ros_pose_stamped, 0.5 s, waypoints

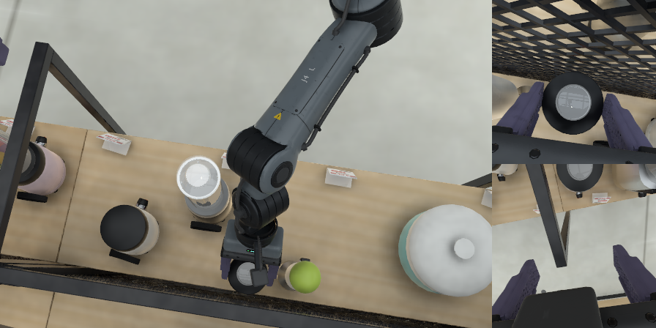R 531 -337 422, 0 0 -100, 0 -100 0, 94. L 788 127 179, 53 0 -85, 0 -100 0, 72. Base. Camera 785 118 1069, -22 -3 -98, -15 99 1
right_pose: {position: {x: 0.5315, y: -0.3366, z: 0.4222}, orientation: {x: -1.000, y: 0.000, z: 0.000, w: 0.000}}
right_gripper: {position: 0.0940}
left_pose: {position: {x: 0.7875, y: 0.1270, z: 0.1789}, orientation: {x: -0.961, y: 0.000, z: -0.276, w: 0.000}}
left_gripper: {position: 0.0720}
base: {forward: 0.0000, left: 0.0000, turn_left: 0.000}

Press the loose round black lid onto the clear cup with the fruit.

right_pose: {position: {x: 0.5316, y: -0.3366, z: 0.4223}, orientation: {x: -1.000, y: 0.000, z: 0.000, w: 0.000}}
left_pose: {position: {x: 0.7876, y: 0.1269, z: 0.1748}, orientation: {x: -0.961, y: 0.000, z: -0.277, w: 0.000}}
left_gripper: {position: 0.0624}
base: {forward: -0.0001, left: 0.0002, turn_left: 0.000}
